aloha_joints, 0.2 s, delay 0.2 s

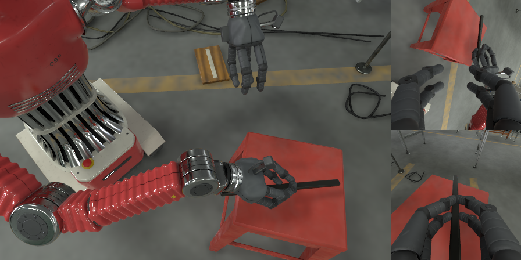R joints 94 -8 -58 66 34 -49 96, 789 248 555, 57 64 -52, 79 -61 12, 0, tips 18 -4 145, 18 5 145, -18 11 146, -18 -15 146. L joints 66 68 -1 127 -94 93 9, 581 341 668, 49 -29 -82, 69 -45 57, 45, tips 19 31 147, 18 -30 147, -18 -30 146, -18 30 146. Torso joints 5. Camera 775 -8 1131, -36 33 -87, 71 70 -3
[1.150, 1.191, -0.026, 2.215, -1.643, 1.620, 0.165, 0.35, 0.019, 0.031, 0.147, 0.018, -0.030, 0.147, -0.018, -0.030, 0.146, -0.018, 0.030, 0.146, 1.649, -0.147, -1.009, 1.152, 0.598, -0.852, 1.680, 0.00, 0.018, -0.004, 0.145, 0.018, 0.005, 0.145, -0.018, 0.011, 0.146, -0.018, -0.015, 0.146, 0.005]

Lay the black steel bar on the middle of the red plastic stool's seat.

[1.155, 1.192, -0.032, 2.218, -1.647, 1.624, 0.164, 0.35, 0.019, 0.031, 0.147, 0.018, -0.030, 0.147, -0.018, -0.030, 0.147, -0.018, 0.031, 0.146, 1.662, -0.307, -0.962, 0.861, 0.651, -0.662, 1.623, 0.00, 0.018, 0.016, 0.133, 0.018, -0.024, 0.126, -0.018, -0.020, 0.127, -0.018, 0.017, 0.128, 0.005]
